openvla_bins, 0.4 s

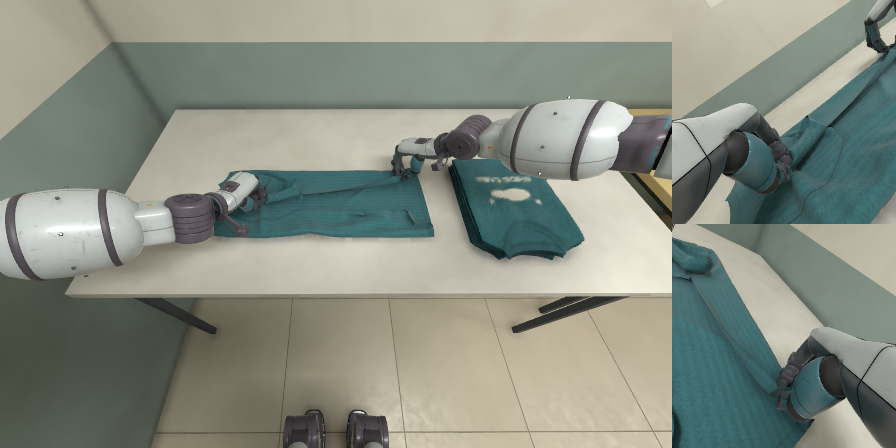R 219 -164 832, -6 50 86, -64 -68 36, 0, tips 22 49 152, 30 69 154, 6 68 153. L -228 -65 747, 8 24 97, -23 95 -21, 0, tips 22 -55 151, 29 -70 154, 6 -67 153. Base. Head 0 56. Camera 1438, 0 -56 -83

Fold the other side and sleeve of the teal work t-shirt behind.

128 128 128 128 128 128 1 128 128 128 128 128 128 128 128 128 128 128 128 128 128 128 0 128 128 128 128 128 128 128 128 128 128 128 128 128 128
